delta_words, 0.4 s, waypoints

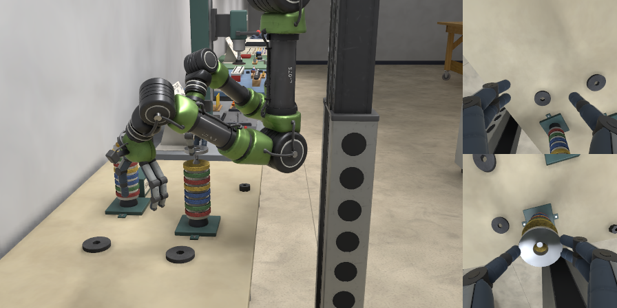R -103 380 1328, 0 100 0, 23 0 97, 59, tips 0 -38 145, 12 38 146, -12 39 146. L -207 410 1025, 0 100 1, -78 0 62, 90, tips 0 54 145, 12 -53 146, -12 -53 147. Base. Camera 631, 0 29 96, 100 1 0

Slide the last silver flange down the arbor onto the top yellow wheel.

R left 1 down 23 near 1 tipaway 0 close 15t500518496i500484497m500483497 L right 0 close 1t500500500i500500500m500500500 B500500500
